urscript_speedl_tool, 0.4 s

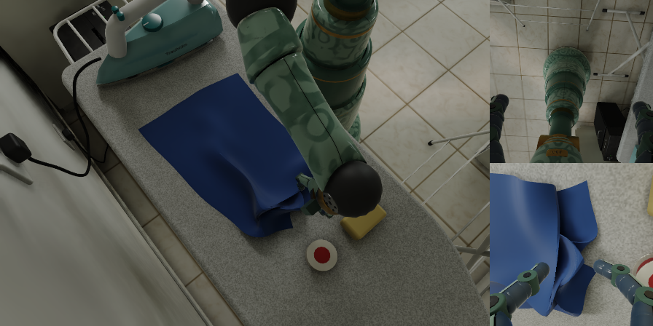R 110 583 160, -10 97 21, 63 23 -74, 31, tips 0 -21 96, 0 21 96. L 468 299 416, 0 100 0, -77 0 -63, 83, tips 0 50 96, 0 -49 97. Camera 1533, 1 94 35, 100 -1 0

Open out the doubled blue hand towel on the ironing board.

speedl(in_tool([0.014, 0.000, -0.039, -0.17, -0.04, 0.02]), a=5) # right
rq_move(160) # right
set_thumb([0.000, 0.000, 0.000]) # right
set_index([0.000, 0.000, 0.000]) # right
speedl(in_tool([0.000, 0.000, 0.000, 0.00, 0.00, 0.00]), a=5) # left
rq_move(0) # left
set_thumb([0.000, 0.000, 0.000]) # left
set_index([0.000, 0.000, 0.000]) # left
